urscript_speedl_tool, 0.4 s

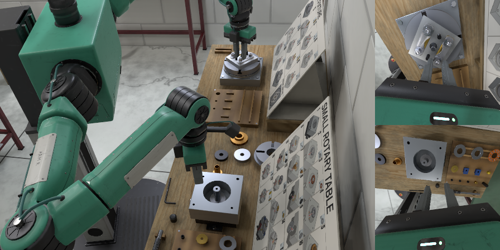R -59 702 601, 0 100 0, 7 0 -100, 30. L 108 791 1243, 0 100 0, 78 0 -63, 20. Base. Camera 906, -8 67 74, 99 12 0

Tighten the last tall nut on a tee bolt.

speedl(in_tool([0.000, 0.000, 0.000, 0.00, 0.00, 0.00]), a=5) # right
rq_move(185) # right
speedl(in_tool([0.004, -0.001, 0.013, 0.00, 0.00, -1.40]), a=5) # left
rq_move(208) # left
set_base([0.000, 0.000, 0.000])
